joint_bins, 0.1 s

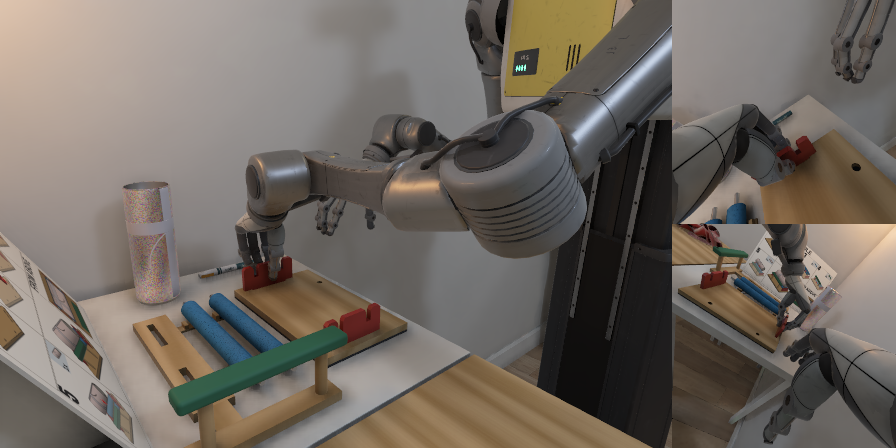R joints -24 14 -15 143 12 -74 -3, 369 -240 81, 9 3 -100, 93 34 10, 104, tips 9 -10 133, 25 112 135, 7 113 135, -11 113 131. L joints 49 18 -69 89 55 -46 5, 559 -134 41, -9 -10 -99, -33 94 -6, 3, tips 17 -39 134, 24 -58 136, 6 -58 135, -11 -57 130. Torso joints 821. Base. Camera 635 615 351, -25 -93 -28, -97 26 1

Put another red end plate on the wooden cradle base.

128 128 128 128 128 128 128 255 128 128 128 128 128 128 128 128 128 128 128 128 128 128 128 127 128 129 127 0 128 128 128 128 128 128 128 128 128 128 128 129 128 128 128 128
